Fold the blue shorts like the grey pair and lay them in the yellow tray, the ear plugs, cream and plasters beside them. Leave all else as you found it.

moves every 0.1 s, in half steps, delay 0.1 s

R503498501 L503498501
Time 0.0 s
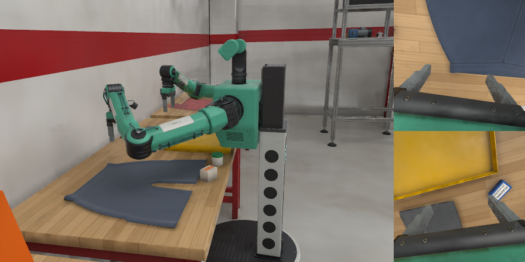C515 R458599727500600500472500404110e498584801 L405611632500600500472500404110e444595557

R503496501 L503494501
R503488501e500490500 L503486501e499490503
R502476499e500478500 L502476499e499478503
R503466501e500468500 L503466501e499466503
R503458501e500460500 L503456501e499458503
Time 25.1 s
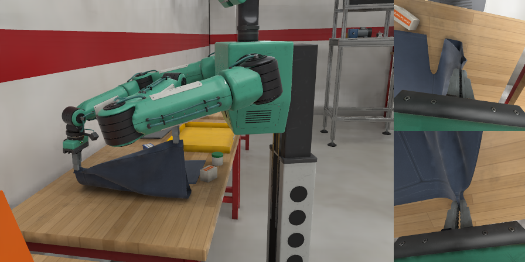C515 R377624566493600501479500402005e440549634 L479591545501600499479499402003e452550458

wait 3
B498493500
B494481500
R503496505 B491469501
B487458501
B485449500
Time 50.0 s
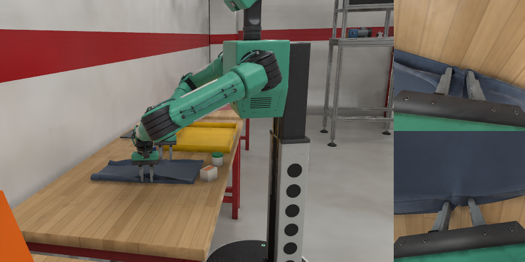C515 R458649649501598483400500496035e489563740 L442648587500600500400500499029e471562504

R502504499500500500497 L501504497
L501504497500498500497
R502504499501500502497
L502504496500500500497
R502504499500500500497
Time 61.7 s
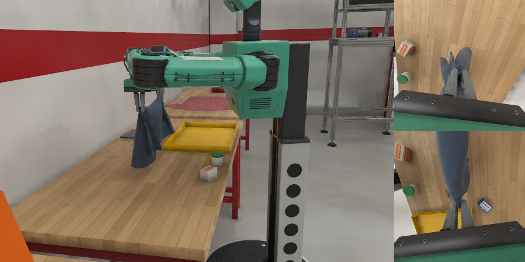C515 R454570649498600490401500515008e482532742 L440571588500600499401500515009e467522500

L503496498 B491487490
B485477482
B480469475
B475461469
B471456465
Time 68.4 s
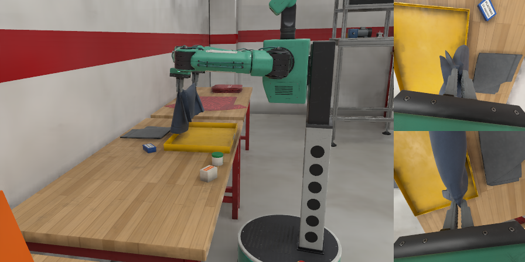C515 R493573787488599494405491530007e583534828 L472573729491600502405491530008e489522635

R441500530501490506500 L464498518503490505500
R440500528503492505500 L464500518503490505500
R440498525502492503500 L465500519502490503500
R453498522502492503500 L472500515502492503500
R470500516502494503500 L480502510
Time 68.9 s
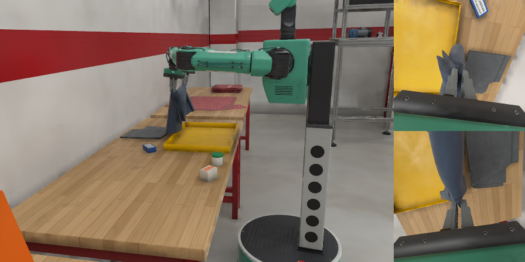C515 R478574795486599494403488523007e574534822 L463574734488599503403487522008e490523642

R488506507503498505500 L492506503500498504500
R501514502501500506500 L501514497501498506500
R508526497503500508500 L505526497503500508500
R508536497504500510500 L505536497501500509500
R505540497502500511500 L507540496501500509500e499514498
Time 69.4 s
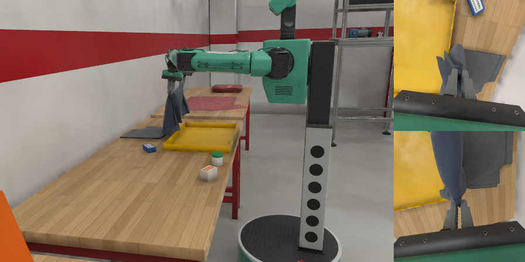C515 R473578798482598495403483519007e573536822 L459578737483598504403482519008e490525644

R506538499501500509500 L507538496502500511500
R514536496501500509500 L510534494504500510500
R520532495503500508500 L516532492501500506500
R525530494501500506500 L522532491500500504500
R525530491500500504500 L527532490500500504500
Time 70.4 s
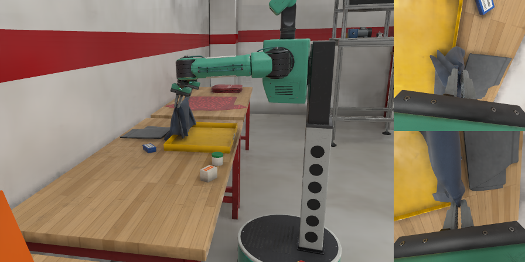C515 R481598797470595497406471519007e587545828 L469598735471596506406471519008e489533639

R526528493 L525530491500498504500e501510502
R525528491499500503500 L526530493
R525528491 L526530493501500502500
R522522493501500502500 L524522492
R516516495 L519516493
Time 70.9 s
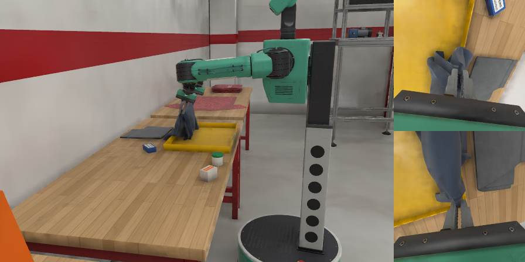C515 R488607795467595497407468519007e593549830 L475607734468595506407468518008e489537639

R510506496
hold
hold
hold
R501498497501498502500 L502498496
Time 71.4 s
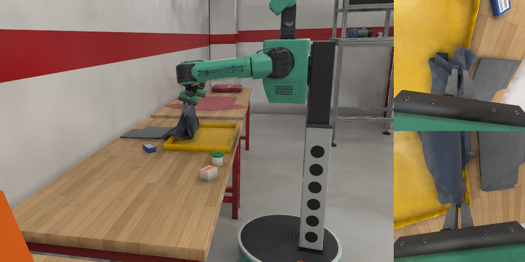C515 R490609795467594498407468519007e595550831 L477609733468595506407468518008e490538638

hold
R503498498500500500500
hold
hold
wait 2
R510498496 L510498496501500502500
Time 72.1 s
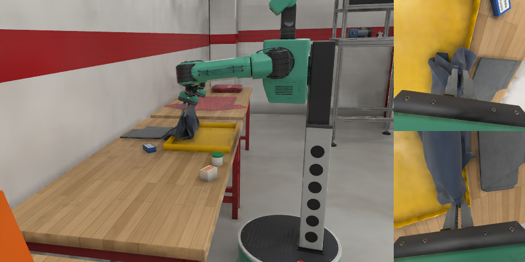C515 R490609795467594497407468518007e595550831 L478609733468595506407468518008e490538638

R520500495501500502500 L520502495
R531504493e519496507 L531506493499500503500
R539508490501500502500e524496509 L537508491
R541510491499500503500 L540508489501500502500
R541512491 L541510486501500502500
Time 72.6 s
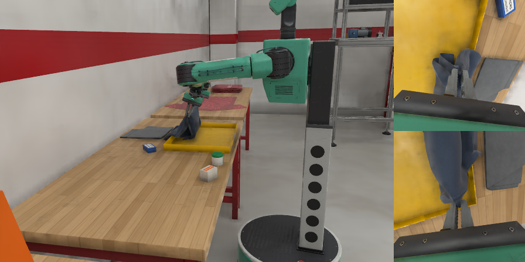C515 R496611794466594498407467518007e600549833 L483611732467594506408466518008e490539638

R542512492501500502500 L541512486
R542512492502498503500 L540512489499500503500
R541510494 L541512491
R543510494501500502500 L543512490e503506508
R540512492499500503500 L540514489501500502500e503506508
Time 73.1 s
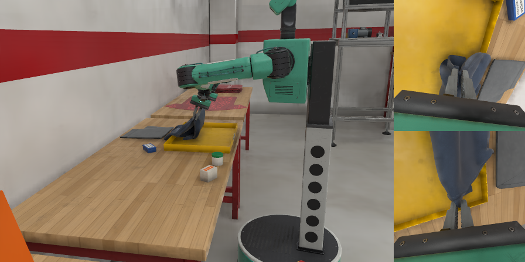C515 R508615792463593498408464517007e609549835 L495615729465593507408464518008e490542638

R540516492499500503500 L539516490
R539518490501500502500 L538518488499500503500
R537518491501500502500 L535518488
R535520492501500502500 L536520487499500503500
R535520492502500503500 L538520488
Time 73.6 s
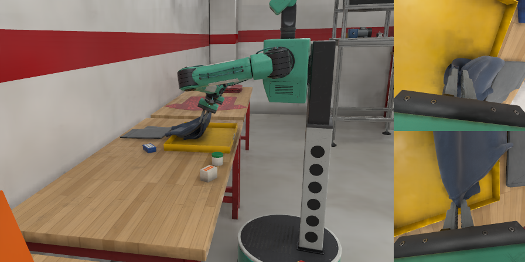C515 R518620790462592498409462517007e618550836 L505620727463593507409462518008e491545640

R535522492 L537520491502500503500
R535524492501500502500 L537522491
R534524491499500503500 L536522489499500503500
R535522492500500504500 L533522489499500503500
R536522494 L534524491e508516516
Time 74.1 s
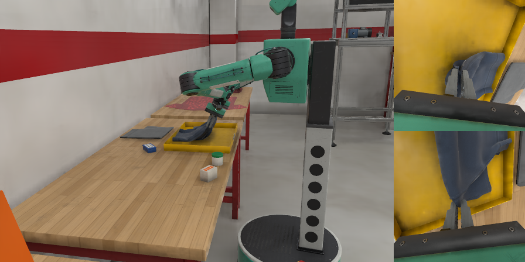C515 R527627788459591498410460517007e625551837 L515626725460592508410460518008e492550642

R537520491 L537526491499500503500
R534520491501500502500 L534528491
R532524492 L533528489
R532526492 L531528490501500502500
R531528493501500502500 L529526489
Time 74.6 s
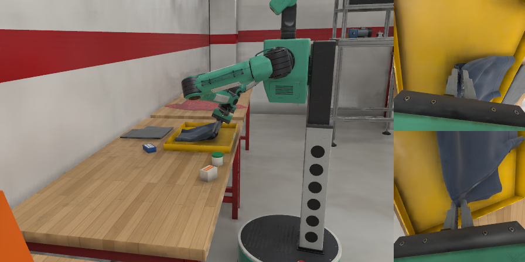C515 R536633786458591499411458516007e631551837 L523633724459591508411458518008e495556646

R531526493 L529528487
R531526493 L530528488
R535524495 L535526488
R536522494e512498500 L536522487
R532518494e507498500 L531516490
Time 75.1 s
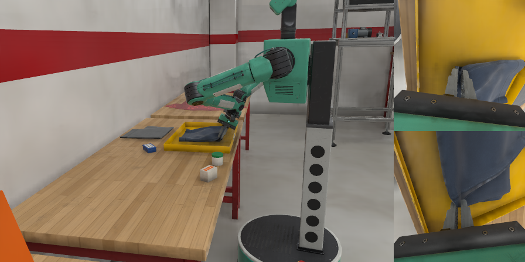C515 R545641784457590499411458516007e635553836 L532641721458591509411458518008e498563648

R521512496 L522512493498498501500e507508515
R512506497 L511506495
hold
hold
L500498496500500500500
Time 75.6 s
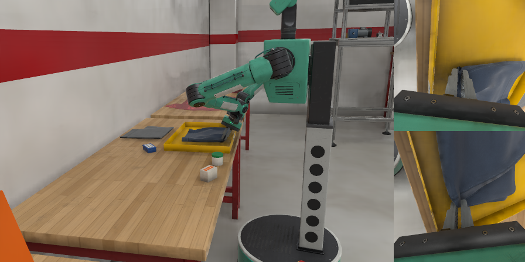C515 R549644783457590498411458516007e637552836 L536644721458590508411457517008e500565651

hold
hold
R500498500501502502521 L501498497500500500520
hold
hold
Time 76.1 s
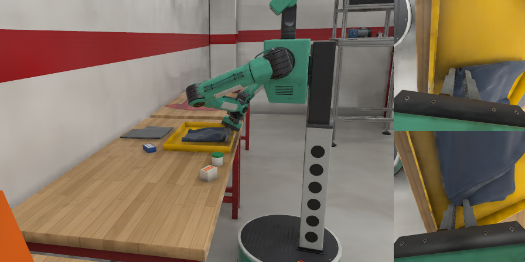C515 R549644784456590499411457517026e637552836 L536644720458590508411457517027e500565651

hold
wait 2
R502494499
R506486499 L506488499
R512476497502500499500 L513476499
R516470495 L515472498
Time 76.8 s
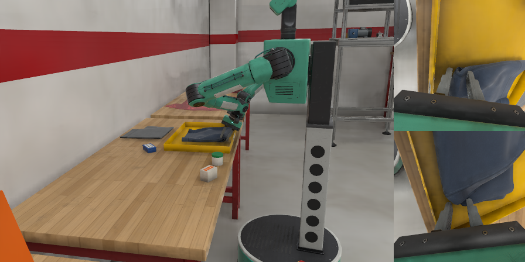C515 R549642784456590499411457517028e638552836 L536642721458590508411457517028e499565651

R516468495 L514472496499500498500
R513470494500502500500 L513472494
R511472495 L511472495
R504470495500500496500 L505470492500500496500
R497464495501500490500 L496466490499498491500
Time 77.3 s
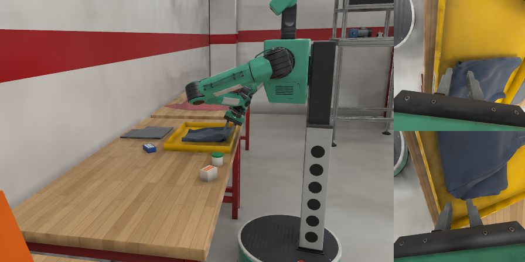C515 R553635783457590500411458518028e642547837 L540635720459591508411458518028e499563652

R490450495499502484500 L487452487498500485500
R486436497499502479500 L482438486496500482500e475458464
R483432499501500478500 L479432485497500480500e475454459
R478432499502500480500 L477430486497500480500
R468436498500502481500e446492503 L469436491496500482500
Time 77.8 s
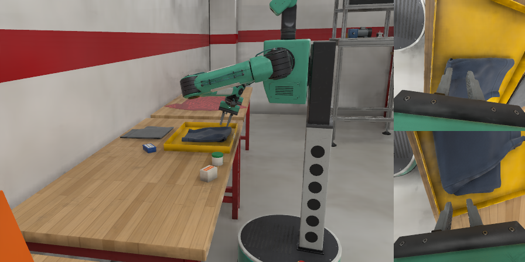C515 R549620783472596500405473518028e637545838 L535620717473596506406473518028e493554643

R460440497499502484500 L461444498496500486500
R457442496500500486500 L457448499499500487500
R461446494500500486500 L454448498499500487500
R459446495500500486500 L454444498496500486500
R456446497502500487500 L453444501496500486500
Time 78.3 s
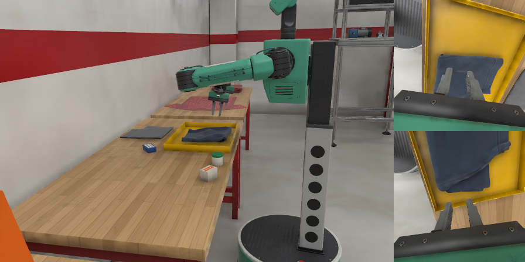C515 R538604782487599500403487519028e622544838 L524605717487599503403487519028e490545633

R454446498502500487500 L453444501499500487500
R455446495500500486500 L453444501499500487500
R465456496502500487500 L462454495498500489500
R475466497500500493500 L474468495497500492500
R487482498501502497500 L488482496
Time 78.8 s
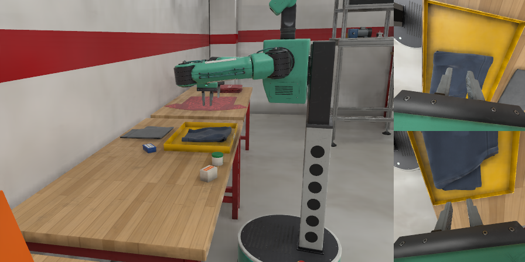C515 R527591782499600500402499519028e605542835 L512591717499600500402499519028e488538627

hold
hold
R502498496
hold
hold
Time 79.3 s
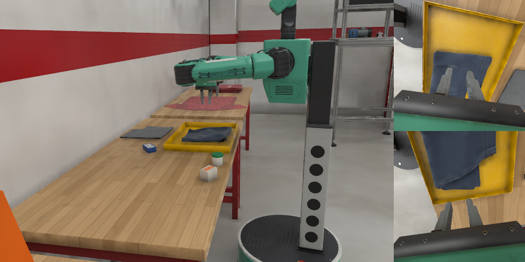C515 R526590782500600500402500520028e602542835 L511590717500600500402500519028e488537627

L501500497
hold
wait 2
L498502478500500500540
L494504457500502500540
L494504433502506499532
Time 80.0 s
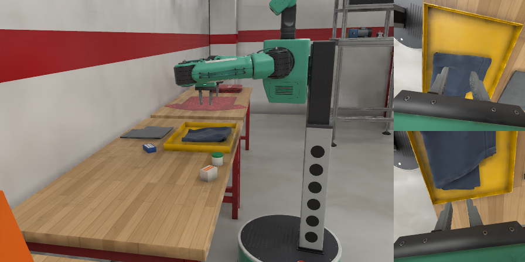C515 R526590783500600500402500520028e602542835 L510591714500600499402500519053e488537625

L494506419500508500500
L498508409500508500500e507496413
L500508408500508500500
L499506411500508500500
L497508412500508500500
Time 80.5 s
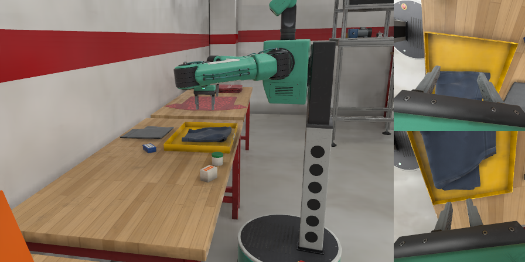C515 R526590782500600500402500520028e602542835 L509593692500600500404500526075e490537603

L497508412500508500500
L498506414500508500500
L497506412498508501500
R502498499 L497508412498508501500e542492413
L498510409500508500500e551490412
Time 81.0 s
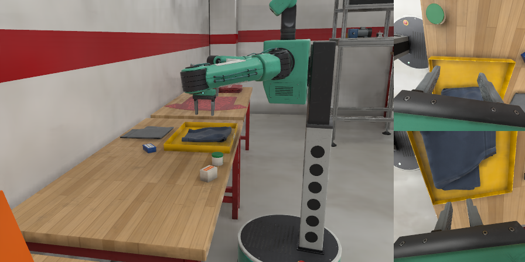C515 R526590782500600500402500520028e602542835 L508595671500600501406500533075e498538578

L499512411500510500500
L503518411500510500500
L507522413499510498500
L508522415498510501500
L506522414498512501500
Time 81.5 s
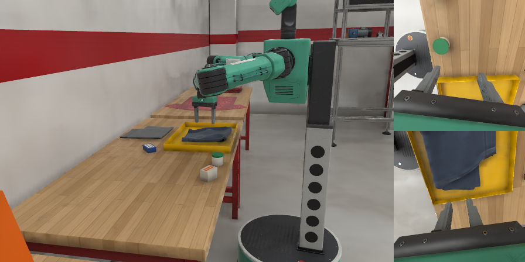C515 R526590782500600501402500520028e602541835 L508600645500600501409500542075e514536554

L507520416500512500500
L508520418500510500500
L508522418500510500500
L506524414500510500500
L507522413498510501500
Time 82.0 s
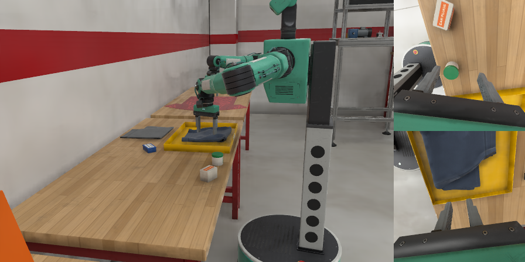C515 R526590782500600501402500520028e602541835 L509606622500600501415500552075e536534536

L511520415498512501500
L511526420500510500500
L510534425500510500500
L503544430500508500500
L498550436498506501500e531496490
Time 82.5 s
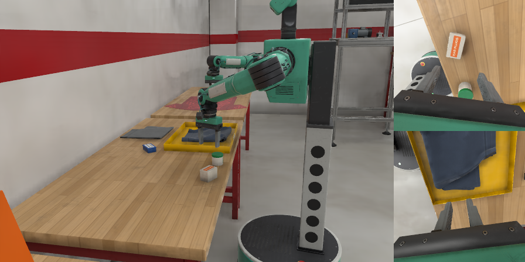C515 R526590782500600501402500520028e602541835 L511615600500600501420500560075e557528526

L499546449498506501500
L501534467
L502516485500502500500
L502504496
hold
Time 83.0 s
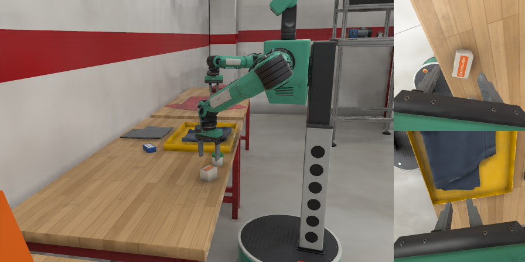C515 R526590782500600501402500520028e602542835 L510624590500600501423500563075e562527525

hold
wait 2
L502498503
L503498505
hold
hold
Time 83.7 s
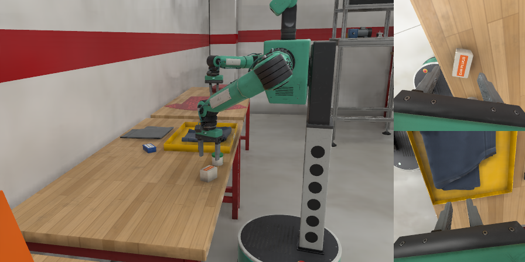C515 R526590782500600501402500520028e602542835 L510624590500600500422500563075e562527525

hold
L500508504
L500520507
L497534511500498500500
L498544513498496501500
L499550510
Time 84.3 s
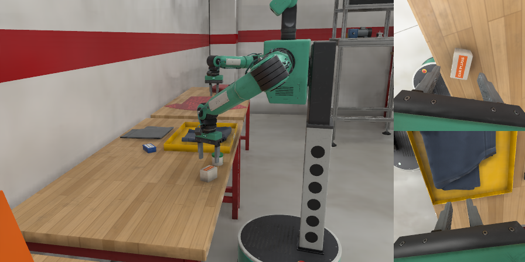C515 R526590782500600501402500520028e602542835 L510628592500600500422500563075e558528526

L498552504
L501550502
L503546501
L503538501
L503526501e480506510
